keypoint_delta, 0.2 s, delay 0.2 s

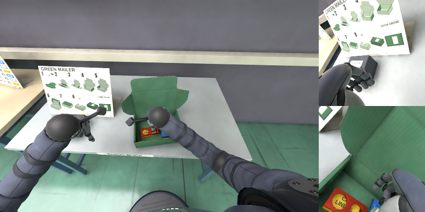R -38 526 348, 0 100 1, -20 -1 98, 51, tips 17 2 125, 15 92 125, 6 43 74, -10 40 66, -21 39 59. L -308 472 266, 0 100 1, 62 0 -78, 62, tips 15 -8 124, 21 -85 126, 4 -85 125, -13 -86 122, -28 -88 109. Base. Head -10 48. Camera 626, 0 74 67, 100 0 0

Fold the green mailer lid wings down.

R507486499502500495500500504t498499500i500500500m500500500r500500500l500500500 L500500500498500504503500497t500500500i500500500m500500500r500500500l500501500 B500500500 E500500
